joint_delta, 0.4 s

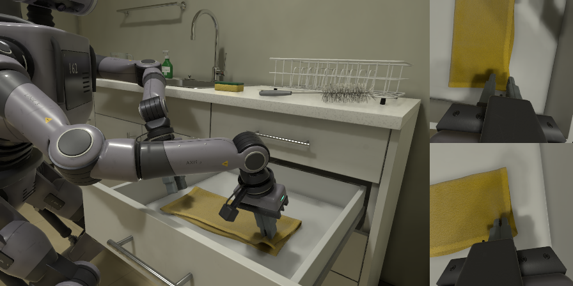R joints 54 31 -36 52 58 -74 -45, 629 -344 658, 33 22 -92, 72 -69 9, 4. L joints 87 -17 -107 69 74 -56 51, 428 -190 691, 30 -29 -91, -70 -72 0, 25. Torso joints 201. Camera 432 -877 998, 13 96 -26, 99 -12 5

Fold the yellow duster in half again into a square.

R500500500500500500500502 L462494478475475523499500
